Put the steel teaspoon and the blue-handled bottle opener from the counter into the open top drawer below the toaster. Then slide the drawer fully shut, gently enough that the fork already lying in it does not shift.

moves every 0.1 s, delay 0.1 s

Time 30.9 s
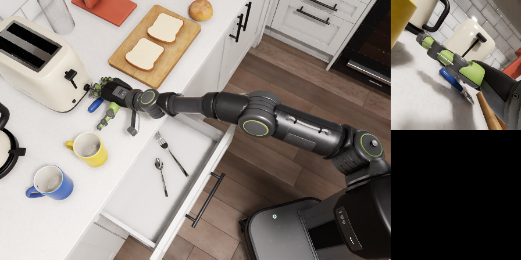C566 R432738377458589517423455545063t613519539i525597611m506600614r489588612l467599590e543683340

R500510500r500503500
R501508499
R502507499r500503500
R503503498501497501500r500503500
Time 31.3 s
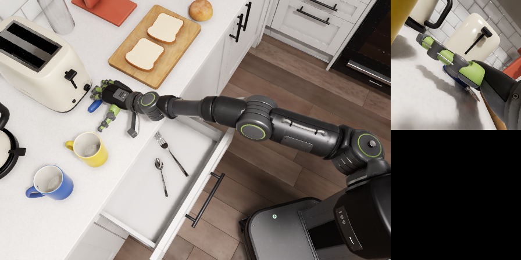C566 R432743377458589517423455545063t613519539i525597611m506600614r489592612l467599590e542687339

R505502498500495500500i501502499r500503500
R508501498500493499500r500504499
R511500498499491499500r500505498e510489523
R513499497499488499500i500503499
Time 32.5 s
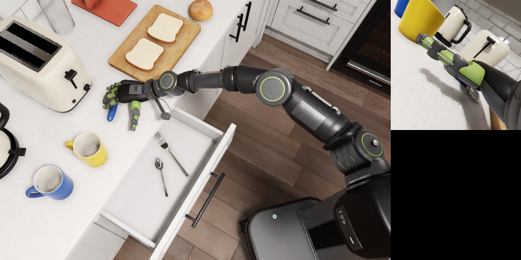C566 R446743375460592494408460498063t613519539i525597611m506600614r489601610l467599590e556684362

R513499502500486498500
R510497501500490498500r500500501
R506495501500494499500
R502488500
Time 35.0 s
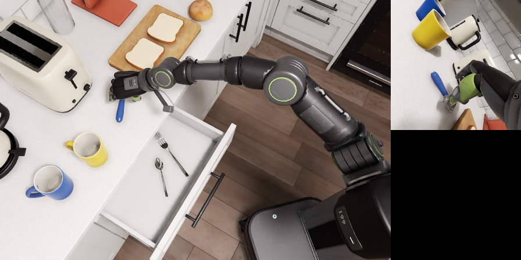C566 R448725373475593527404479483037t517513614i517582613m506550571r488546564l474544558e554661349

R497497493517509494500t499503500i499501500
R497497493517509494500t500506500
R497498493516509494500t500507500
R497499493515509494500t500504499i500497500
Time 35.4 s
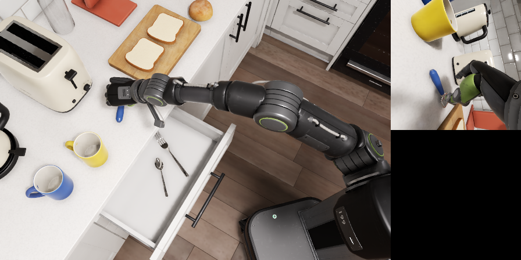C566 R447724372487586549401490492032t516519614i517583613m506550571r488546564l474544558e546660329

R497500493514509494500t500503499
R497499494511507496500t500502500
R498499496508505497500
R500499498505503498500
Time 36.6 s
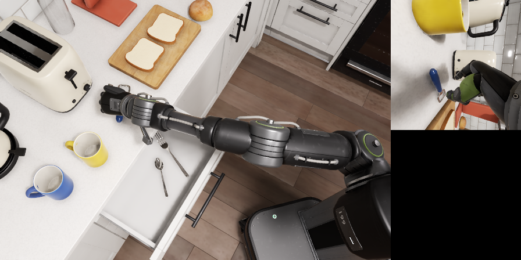C566 R445726371499577564400497502019t517528612i518576613m506550570r488546563l474544558e541670317

R502526510500499500500t499498501i499502500
R502524508t499491502i499505500l500500501
R502520505
R501515501
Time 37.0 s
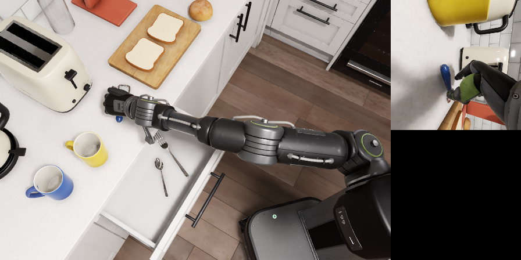C566 R446735375499577564400498501024t516524613i517578613m506550571r488546564l474544558e540675319

R501513499
R501509499
hold
R502503501
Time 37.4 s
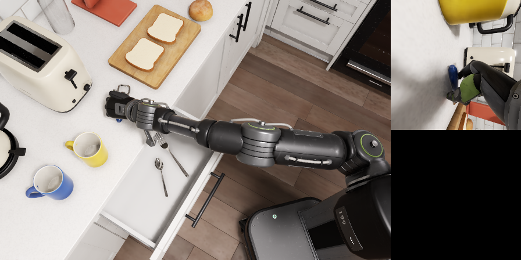C566 R445739374499576564400497501026t514522613i517578613m506550571r488546564l474544558e539677319

Rt503499500
hold
Rt503504500i500497500
R501501501t503505500i501495500
R501500501t502505500
Rt502505500i500497500
Ri500497500
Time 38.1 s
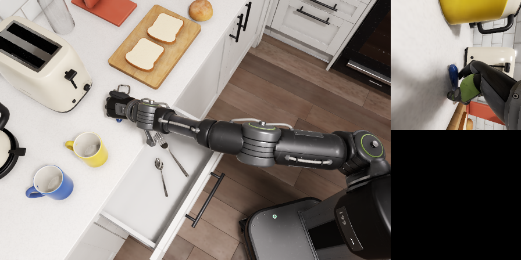C566 R446739374499577564400498501021t514525613i518574613m506550571r488546564l474544558e540677319

Rt502505500i500498500
Rt502505500i500496500
Rt502506500i501495500
Rt502506500
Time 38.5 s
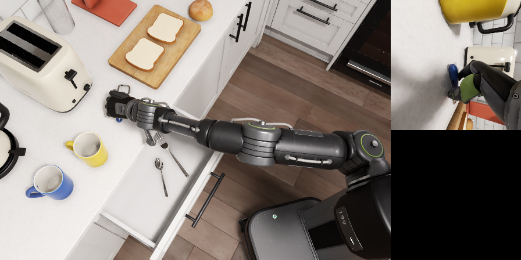C566 R446739375499577564400498501017t514527613i518570613m506550571r488546564l474544558e540677319

Rt502506500i501495500
Rt502507499i500495499
Rt502507499i500495499
R501499499t502507500i500498500
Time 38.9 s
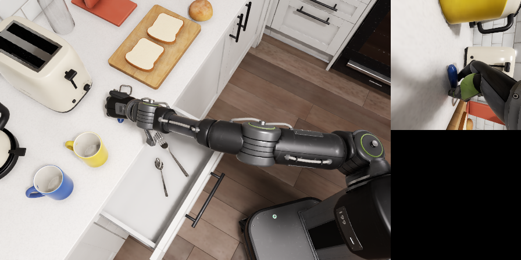C566 R446739375499577564400498501010t514531614i519564612m506550571r488546564l474544558e540677319

R501495499t503508498i500498500m500500499r500500499
R501489499t503513496i501491498m500499497r500500498l500500498
R501479499l501500498
R502472499t501506498i501494499m500500497r500500498l501500498
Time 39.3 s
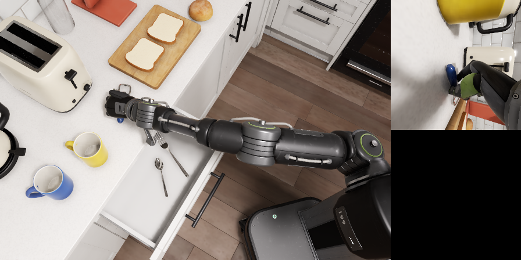C566 R445737375499577564400498501007t515534613i519564613m506550569r488546562l474544557e540675319

R502471499m500500497r500500498l501500498
R501477499r500500498l500500498
R501487499m500500497r500500498l500500498
R501494500
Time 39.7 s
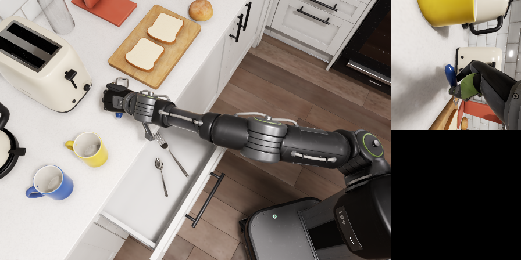C566 R446728374499577564400497501007t515533613i519564613m506550566r488546560l475544555e541670319

Rm500500498r500500498l500500498
Rm500500498r500500498
hold
R502499496500498500500
R504498490500493500500r500501498l500501499
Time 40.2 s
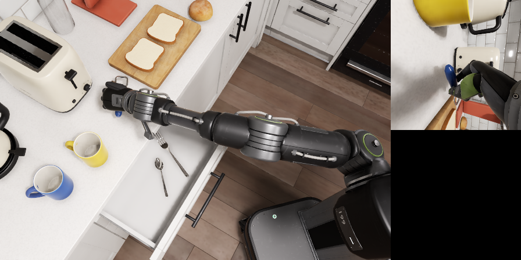C566 R446726375499577564400497501007t515533613i519564612m506550563r488546558l475544553e541669319

R507497483499488500500
R510496477499483500500
R511497474498480500500t501508498i501494499m500500499r500501499
R511497473498479499500t501510497i501492498
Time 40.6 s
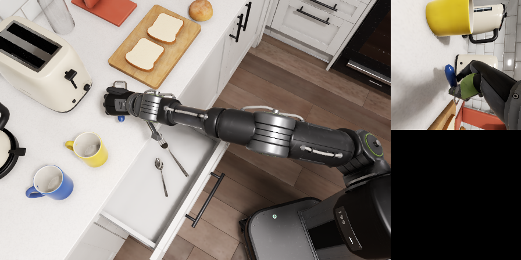C566 R448726368487577562401498483007t515533613i519564612m506550563r488547556l475545552e546658322

R510497473498479499500t502511497i501491498
R510497472498479499500t502513495i501489497
R510497471498479499500t503515495i502488497l500501499
R510497472499479499500t503516494i502486496
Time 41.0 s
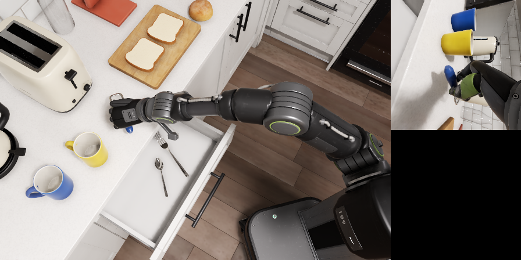C566 R451725357471579555410498456007t514534613i519563612m506550562r488548556l475545552e554651334

R510498472499479499500m500501499
R511499472498479499500
R511500471498479498500t504516495
R511500470499479498500
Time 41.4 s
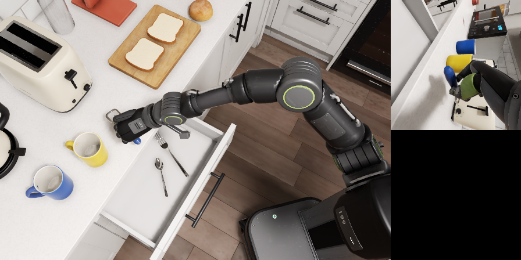C566 R454725345458580543427498432007t513534613i519563612m506551561r488548555l474546551e560652348

R511501470499479498500
R511502469499479499500
R511503469499479498500
R511504468499479498500
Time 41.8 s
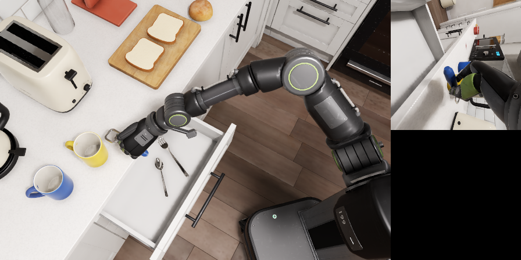C566 R458726332449581529449499414007t513534613i519563612m506551561r488548555l474546551e562659357

R510503468499479498500
R511504468499479498500
R511503468500479498500
R511503468500479499500
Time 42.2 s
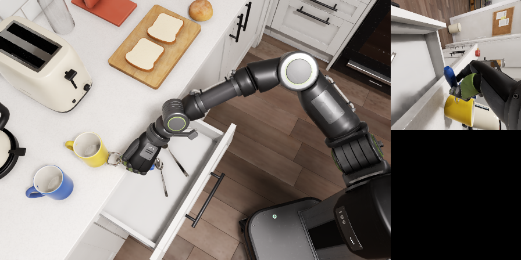C566 R462727319445582513476500403007t513534613i519563612m506551561r488548555l474546551e560666360

R511506467500479499500
R511510467499479498500
R509520470500481498500t505516494
R508534475500485499500
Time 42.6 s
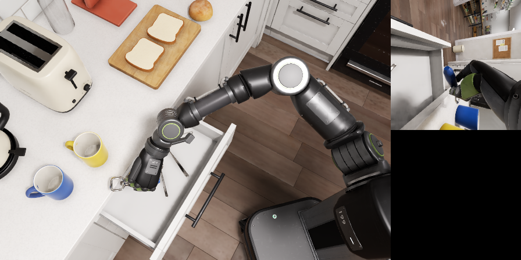C566 R466730306445583497505500400007t513534613i519563612m506551561r488548555l474546551e555671357

R506547483500490499500
R503552492
R501553498
R501554500
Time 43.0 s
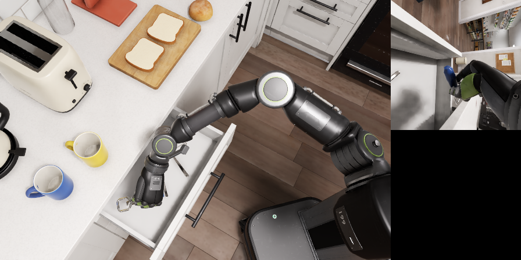C566 R467749300447584491517500401007t514534613i519563612m506551561r488548555l474546551e550681353

R502550499
R502543500
R501533500
R501525500
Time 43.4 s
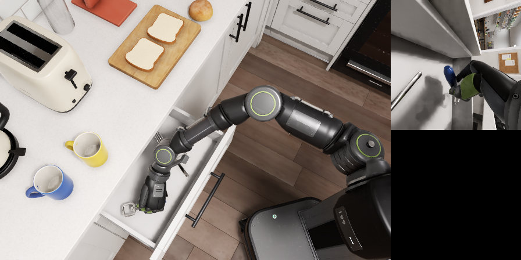C566 R467768300447584491516500401007t514534613i519563612m506551561r488548555l474546551e547691350

R501515499t504510497i501492498
R501506499t504506499i501496499
Rt503506499
Rm500499501
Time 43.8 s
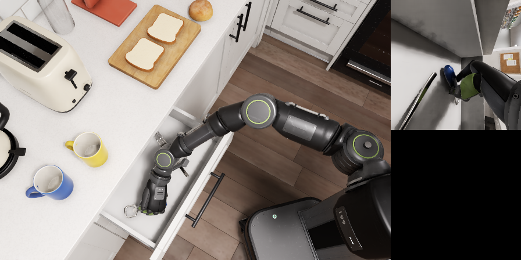C566 R467774300446584491516500401008t516533613i519564612m506551561r488548555l474546551e547694349

Rl500500501
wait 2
R501499500
R500499501
hold
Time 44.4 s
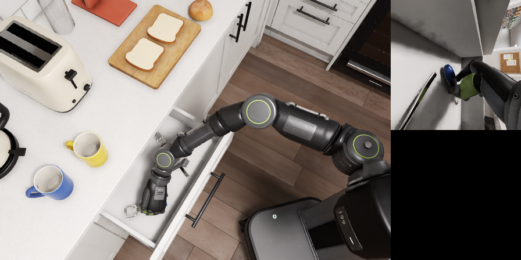C566 R467774300446584491516500401007t516533613i519564612m506550562r488548555l474546551e547694349

Rt500506498i500494499
hold
hold
Rt501506499
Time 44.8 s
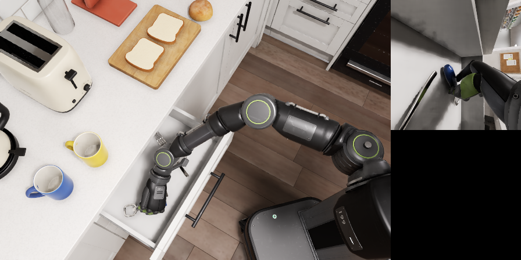C566 R467774301446584491516500401008t515533613i519564612m506550562r488548555l474546552e547694349

R501499499t501502500i500499500
Rt501500500i500502500
Rt501500499i500503500
Rt501499499i500503500
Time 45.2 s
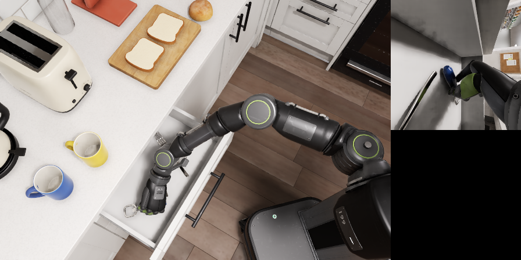C566 R467774301446584491516500401009t515532614i519564612m506550562r488548555l474546552e547694349

Rt500498500i499504501
Rt500495500i498509501m500500501r500500501l500500501
Rt501489500i498515501m500500505r500499504l500499502
Rt501492500i499511500r500499503l500499502
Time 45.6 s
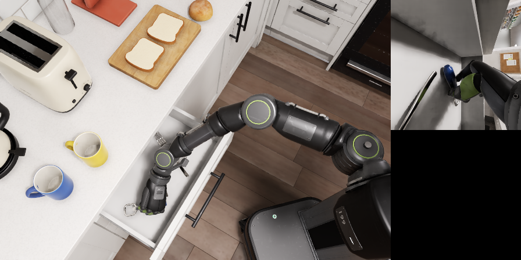C566 R467774301446584491516500401016t515528613i518570613m506550562r488548556l474546552e547694349

Rm500500503r500498504l501498503
Rm500500502r500500504l500499504
Rm500500502r500500504
Rl499500503
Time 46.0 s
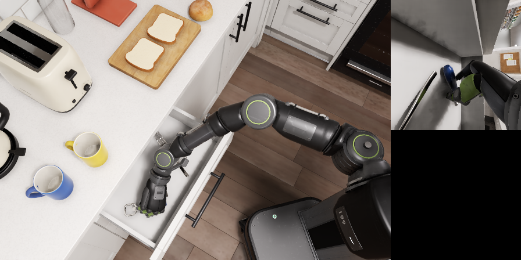C566 R467774301446584491516500401025t516522613i518575613m506550567r488546561l475544556e547694349

Rm500500502
Rm500500503r500500501l500500501
hold
Rt501500500
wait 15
Rt501500500
hold
hold
hold
hold
hold
hold
Rt502501500
hold
hold
hold
hold
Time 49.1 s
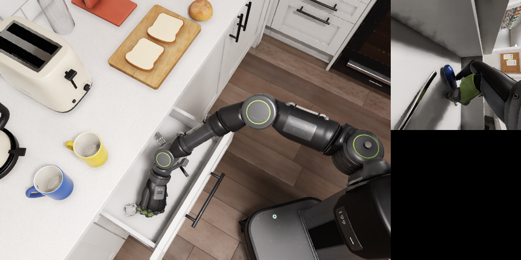C566 R467774301446584491516500401025t516522614i518575613m506550571r488546564l474544558e547694349

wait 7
Rt501500501
hold
hold
R501498500
R501488500t501500500
R501473499
R500456499t500500499
R501447499t499500499
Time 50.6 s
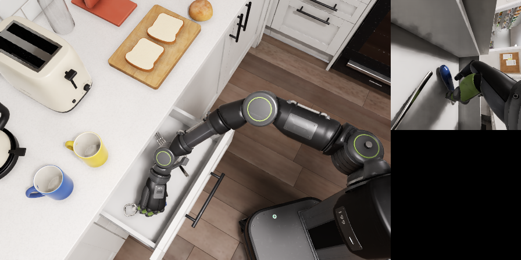C566 R467768301446584491516500401024t517522614i518575613m506550571r488546564l474544558e548688351

R501442499
R501444499
R501453499
R501467499
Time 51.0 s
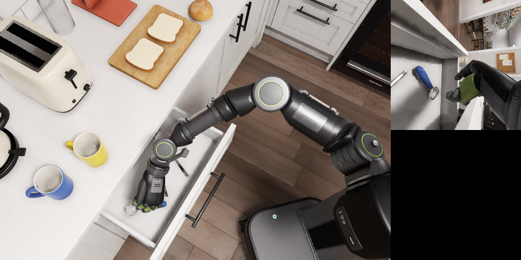C566 R467746301446584491516500401025t516522613i518575613m506550571r488546564l474544558e552677355

R501482500
hold
hold
hold
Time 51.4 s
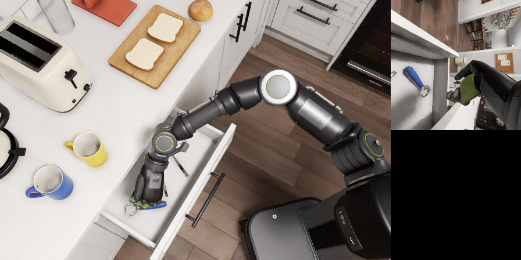C566 R467739301446584491516500401025t516522613i518575613m506550571r488546564l474544558e552675355

hold
hold
R512500496500499499500
R525501494501499497500
R539501492501500495500
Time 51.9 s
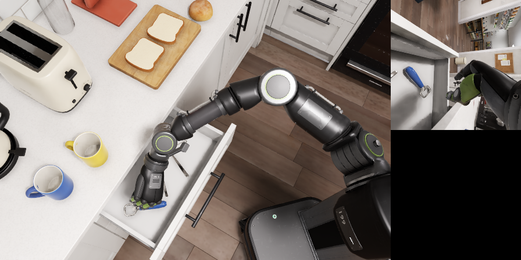C566 R470740300447585491517500401025t516522613i518575613m506550571r488546564l474544558e554674357

R547501490501500494500
R552502488501500493500
R552502488501500493500
R553503488501500492500
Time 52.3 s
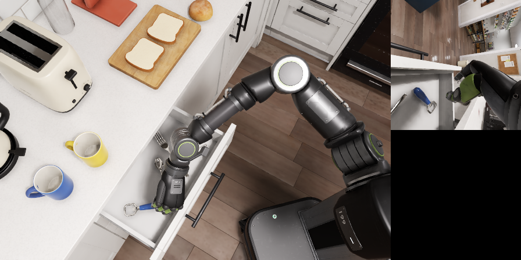C566 R486741297453588492517500401025t516522613i518575613m506550571r488546564l474544558e560671362

R553503489502500492500e518487508
R554504489502500492500e518484506
R553506489501500493500e517484504
R547517490501499497500e511490502
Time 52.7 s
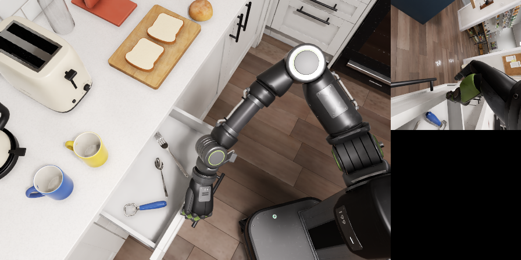C566 R509743292463593494516500401025t516522613i518575613m506550571r488546564l474544558e570664367

R538530492500499501500
R524542495499500506500
R511550498498500510500
R502552501498500512500
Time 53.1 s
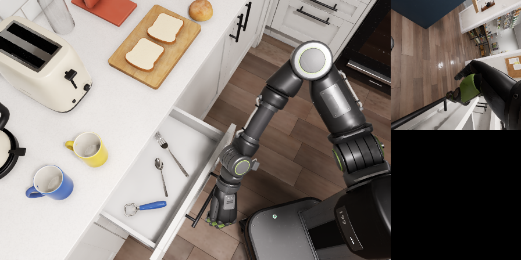C566 R522755290459591493516500401025t516522613i518575613m506550571r488546564l474544558e568666366

R498548502498500511500
R496538503499500509500
R495526503499500506500
R490514505
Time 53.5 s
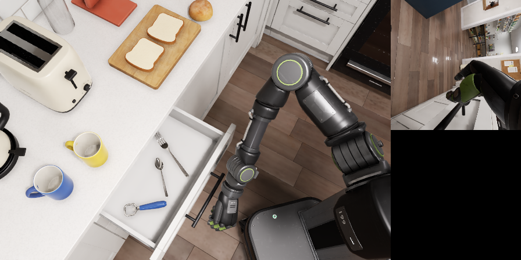C566 R521773291448585491517500401025t516522613i518575613m506550571r488546564l474544558e563678367

R486505508500500502500
R485500509
R486499508
R486500509500502501500
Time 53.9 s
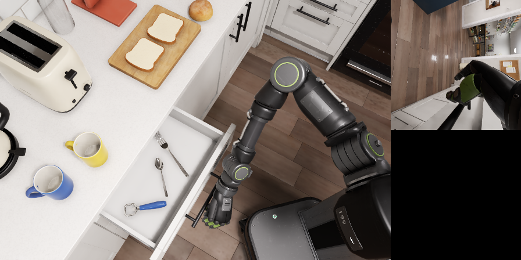C566 R516775294446584490517500401024t516522613i518575613m506550571r488546564l474544558e567685370

R481499511500504502500
R476499513500506503500t498497500
R473499515500507504500t498496501
R468499518500508506500
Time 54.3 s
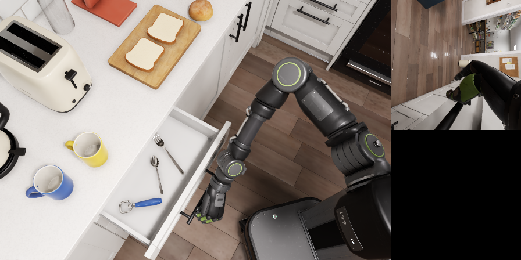C566 R509775298443582494511500401022t518525613i518575613m506550571r488546564l474544558e567687371

R465499520499509506500t497495501
R463499521500510507500t497495500
R462498522500511507500
R462497520500510507500
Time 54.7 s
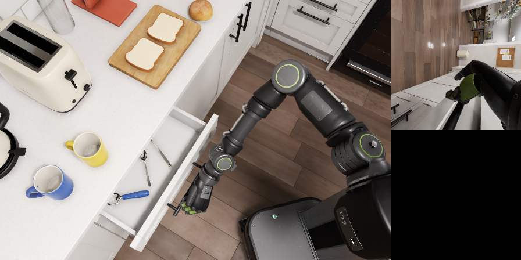C566 R496776306437577501498500400024t517523614i518575613m506550571r488546564l474544558e567691371

R462498521500510507500t497495499
R463498521501510506500
R463498521501510506500
R462497520501509506500t497497500
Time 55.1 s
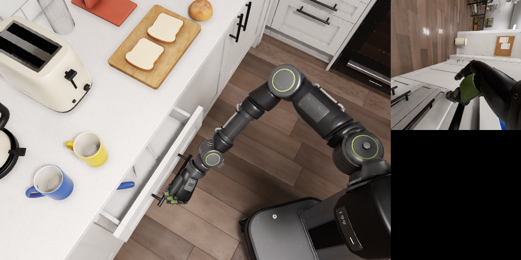C566 R482776314432572511484500401026t517521613i518576613m506550571r488546563l474544558e565695369

R464497520501508505500
R468497518501506504500t496498500
R472497515501504503500t497499500
R477497512t498500500
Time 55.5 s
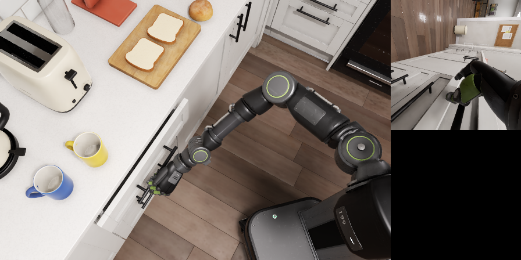C566 R468776322429567518475500403028t515519613i518576613m506550571r488546564l474544558e563701366

R480497511t499501500
R483497509t500502500
R485497508t500502500
R488497506t500502500
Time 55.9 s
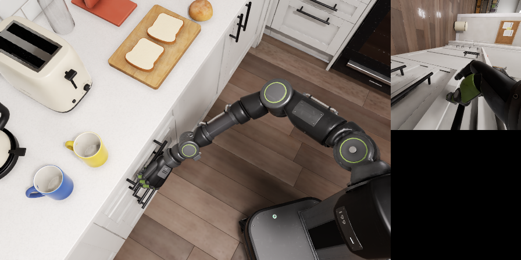C566 R461776326428567519474500403028t515520613i518576613m506550571r488546564l474544558e562707364

R491498505t500502500
R493499503t500502500
R494499503t501501500
R496499502
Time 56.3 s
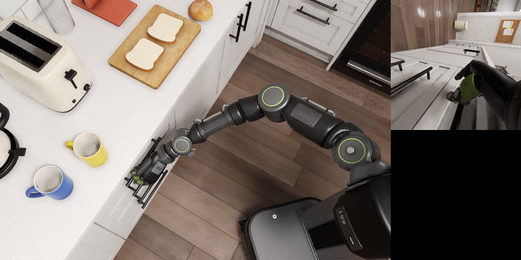C566 R457775328428567519474500403025t515522613i518577613m506550571r488546564l474544558e561709362

Rt501500500
hold
R497498501
hold
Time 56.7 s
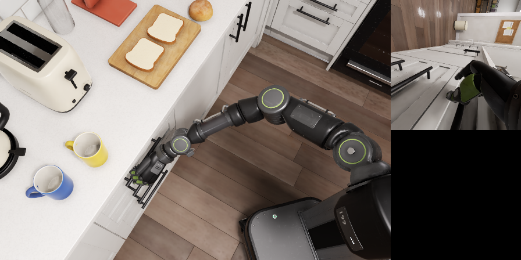C566 R457776328428567519475500403025t516522613i518577613m506550570r488546564l474544558e561710361

hold
R506497497
R514497491m500501502
R521498487
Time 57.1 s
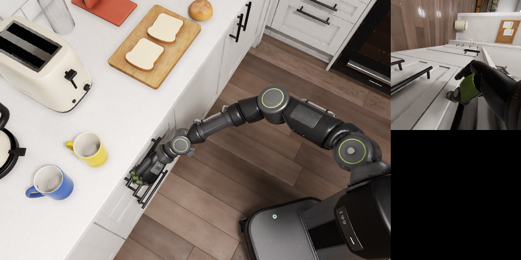C566 R458775328428566520474500403025t516522613i518577613m506550571r488546564l474544558e562707363

R522498486
R521497486
R520496486m500499499
R520494487
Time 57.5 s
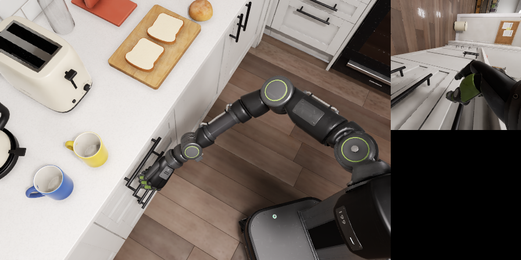C566 R466775323428566519474500403026t516522613i518577613m506551571r488546564l474544558e562699366

R521492488
R521491489
R523489488
R527485485
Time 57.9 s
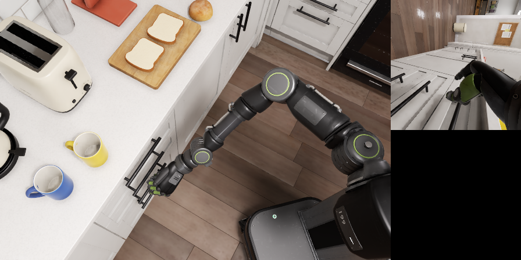C566 R473771318428567519474500403025t516522613i518577613m507550571r488546564l474544558e562690367

R527483484e512483508
R523486487
R515491491
R507495495
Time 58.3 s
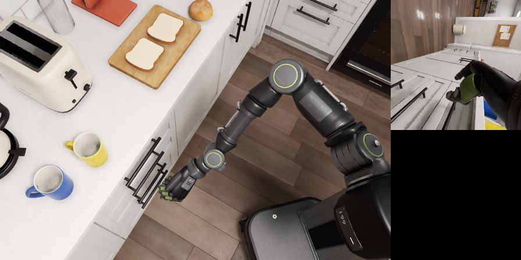C566 R483766313428567519474500403025t516522613i518577613m507550571r488546564l474544558e566685370

hold
hold
hold
hold
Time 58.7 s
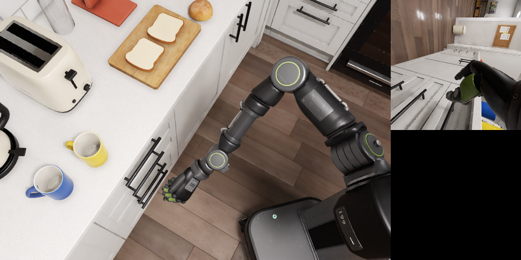C566 R484765312428567519474500403025t516522613i518577613m507550571r488546564l474544558e566685370

hold
hold
hold
hold
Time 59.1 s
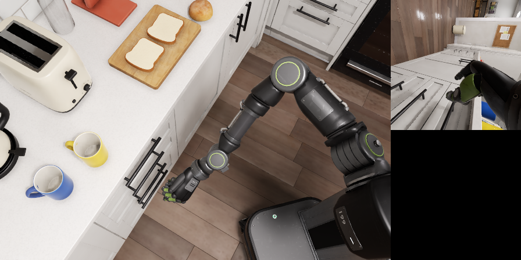C566 R484765312428567519474500403025t516522613i518577613m507550571r488546564l474544558e566685370

hold
hold
hold
hold
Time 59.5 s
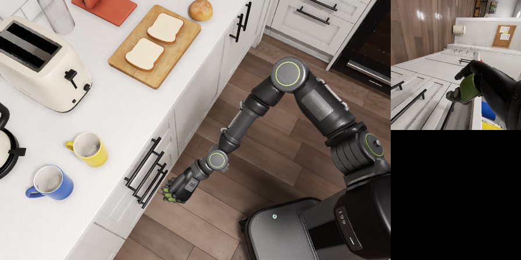C566 R484765312428567519474500403025t516522613i518577613m507550571r488546564l474544558e566685370

done
